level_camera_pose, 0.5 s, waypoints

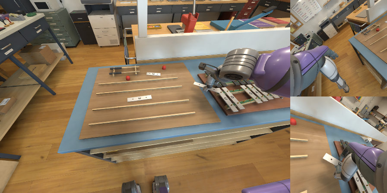R 303 356 336, -2 100 1, 54 0 84, 10, tips 18 29 107, 18 64 108, 6 45 63, -11 43 56. L -475 147 115, 0 100 0, 14 0 -99, 96, tips 15 12 123, 21 -106 124, 4 -106 125, -13 -107 122. Base. Head -8 52. Camera 410, 0 79 62, 100 0 0
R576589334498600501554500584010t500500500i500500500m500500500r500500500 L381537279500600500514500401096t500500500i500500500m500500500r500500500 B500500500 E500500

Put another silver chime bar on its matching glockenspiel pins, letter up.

R613589329500600500595500531000t500507497i501492496m500499500
